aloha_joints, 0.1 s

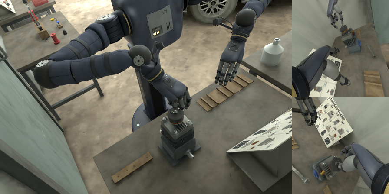R joints 101 64 -91 124 79 -63 34, 480 -186 293, 0 0 -100, 86 51 0, 12, tips 17 35 124, 16 80 125, 6 44 74, -11 43 81, -21 39 60. L joints 86 57 -87 126 84 -43 9, 440 75 248, 3 -19 -98, -47 87 -18, 96, tips 15 14 122, 21 -109 123, 4 -109 124, -13 -109 121, -28 -107 100. Torso joints 689. Base. Camera 896 -456 894, -63 25 -74, 52 84 -16
[1.501, 0.993, -1.526, 2.194, 1.467, -0.755, 0.165, 1.00, 0.015, 0.014, 0.122, 0.021, -0.109, 0.123, 0.004, -0.109, 0.124, -0.013, -0.109, 0.121, -0.028, -0.107, 0.100, 1.763, 1.112, -1.587, 2.171, 1.381, -1.102, 0.601, 0.13, 0.017, 0.035, 0.124, 0.016, 0.080, 0.125, 0.006, 0.044, 0.074, -0.011, 0.043, 0.081, -0.021, 0.039, 0.060, 0.689, 0.000, 0.000, 0.000]

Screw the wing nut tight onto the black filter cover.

[1.501, 0.993, -1.525, 2.194, 1.467, -0.755, 0.165, 1.00, 0.015, 0.015, 0.122, 0.021, -0.108, 0.123, 0.004, -0.109, 0.124, -0.013, -0.110, 0.121, -0.028, -0.107, 0.099, 1.764, 1.112, -1.587, 2.171, 1.381, -1.103, 0.601, 0.24, 0.017, 0.023, 0.126, 0.016, 0.088, 0.126, 0.006, 0.044, 0.086, -0.011, 0.045, 0.088, -0.021, 0.038, 0.062, 0.689, 0.000, 0.000, 0.000]
